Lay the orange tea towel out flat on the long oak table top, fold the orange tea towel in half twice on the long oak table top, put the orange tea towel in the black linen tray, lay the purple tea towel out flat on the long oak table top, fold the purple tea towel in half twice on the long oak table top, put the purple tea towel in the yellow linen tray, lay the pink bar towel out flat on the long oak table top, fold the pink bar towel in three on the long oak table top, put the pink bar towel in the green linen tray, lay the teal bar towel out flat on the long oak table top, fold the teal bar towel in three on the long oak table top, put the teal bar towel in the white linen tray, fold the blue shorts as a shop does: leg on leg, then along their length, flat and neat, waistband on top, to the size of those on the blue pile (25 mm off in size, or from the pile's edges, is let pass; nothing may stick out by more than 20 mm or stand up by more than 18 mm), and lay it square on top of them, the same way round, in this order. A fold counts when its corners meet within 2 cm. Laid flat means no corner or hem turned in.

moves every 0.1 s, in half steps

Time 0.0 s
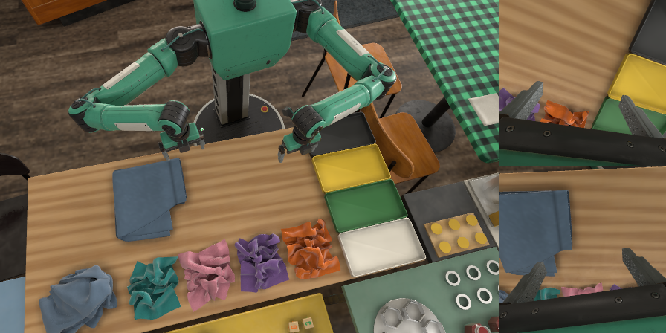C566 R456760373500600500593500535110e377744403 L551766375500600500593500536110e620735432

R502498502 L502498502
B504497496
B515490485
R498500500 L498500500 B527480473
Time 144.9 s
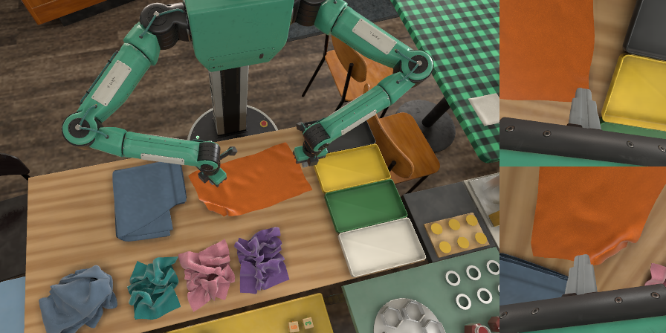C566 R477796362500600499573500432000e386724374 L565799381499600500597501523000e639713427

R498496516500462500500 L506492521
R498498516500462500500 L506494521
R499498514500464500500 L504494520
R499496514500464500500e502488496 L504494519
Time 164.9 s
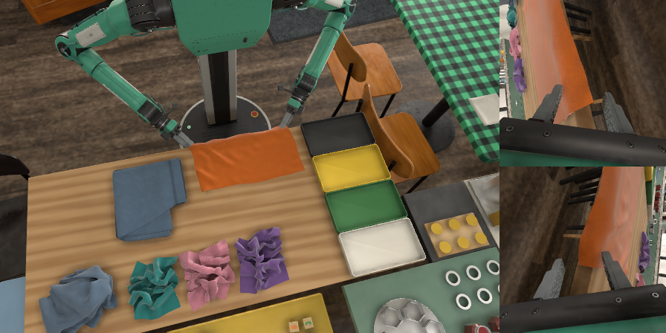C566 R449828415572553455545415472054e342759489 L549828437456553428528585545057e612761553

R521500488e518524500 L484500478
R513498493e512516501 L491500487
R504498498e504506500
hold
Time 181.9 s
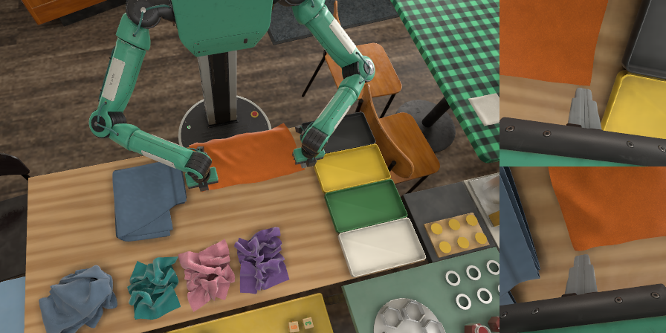C566 R467817363500600500597500523000e385764406 L567816387500600500597500523000e617762465

R488534517 L501536512
R495508506
hold
hold
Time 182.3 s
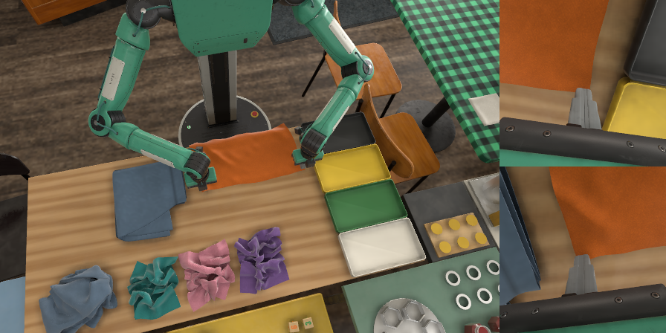C566 R466819364500600500597500523000e384766408 L567819388500600500597500523000e617763466

R500498502
L500498504
hold
hold
R500498502
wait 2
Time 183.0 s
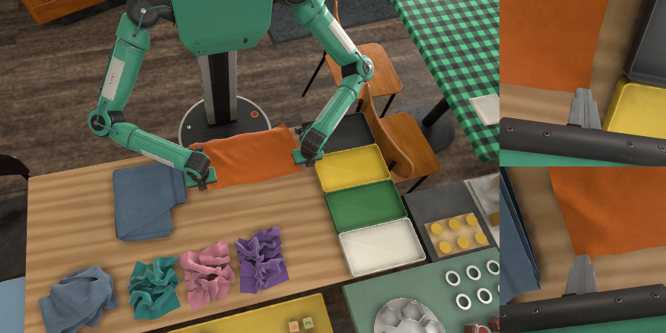C566 R466819364500600500597500523000e384766408 L567819388500600500597500523000e617763467

R500510502500500502500 L500510502
R500522504 L498522502500498500500e488514501
R498528504 L498528502
R498526502 L498524502
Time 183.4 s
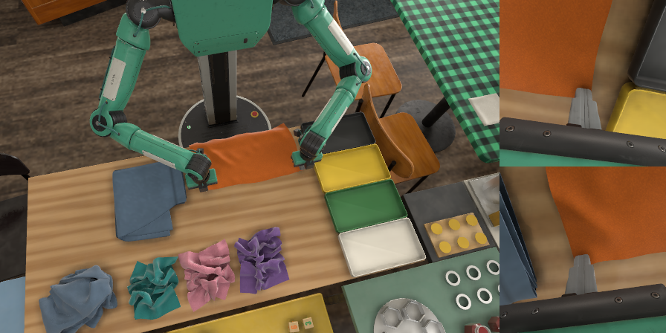C566 R466824364500600500597500523000e384767408 L567824388500600500597500524000e615765467

R498516502 L500516502
hold
hold
hold
R492504495 L500506496
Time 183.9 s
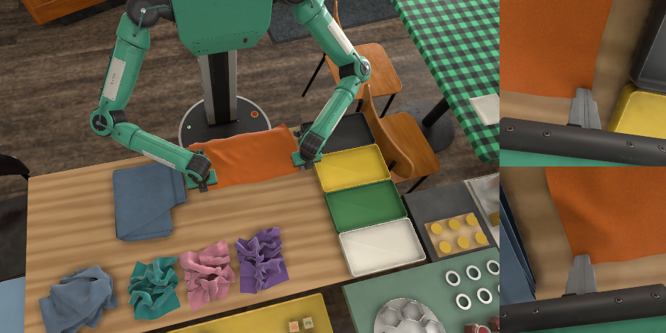C566 R466825364500600500597500523000e384767409 L567824388500600500597500524000e615765467

R489504487 L503506490
R492504475 L504506480
R499502470 L505506472
R503502468 L505506470
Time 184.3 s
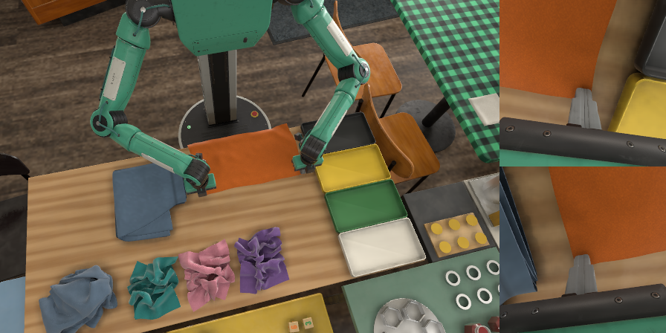C566 R465825359500600500597500523000e385766407 L567824383500600500597500524000e614765464

R503502466 L507506471
R503502468 L507508471
R505502468 L505508468
R505502468e523502490 L505508468
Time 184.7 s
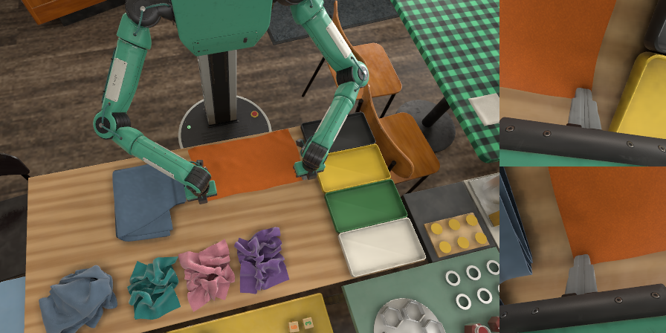C566 R466825352500600500597500523000e389765404 L568825376500600500597500524000e611764460

R503502466 L507506469
R503502468 L507506469
R503502468 L507506469
R503500470 L505506472
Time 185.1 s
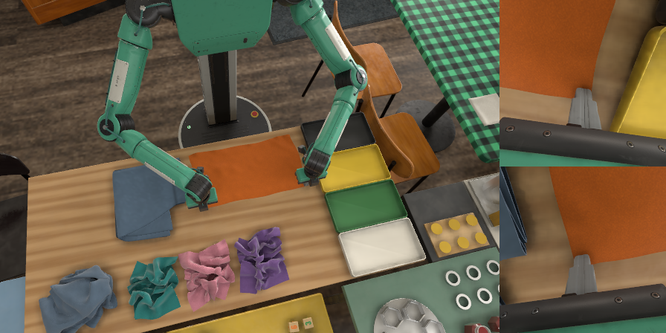C566 R467824345500600500597500523000e393764402 L570824370500600500597500524000e609763455

R505500472 L505506474e482504482
R504500482 L504506484
hold
hold
hold
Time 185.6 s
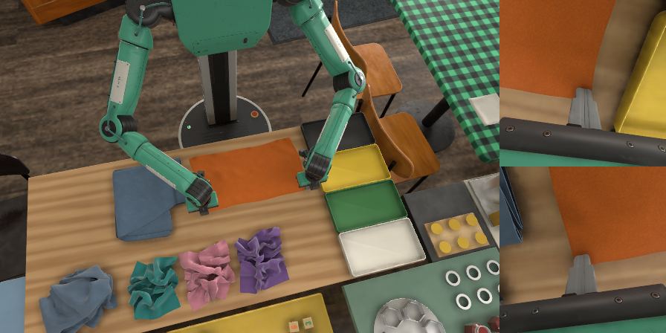C566 R468824342500600500597500523000e395763400 L570824367500600500597500524000e607764452

R500490500 L500494502
R500478500 L500482502
R500468500 L500472502
R499464508 L497466506
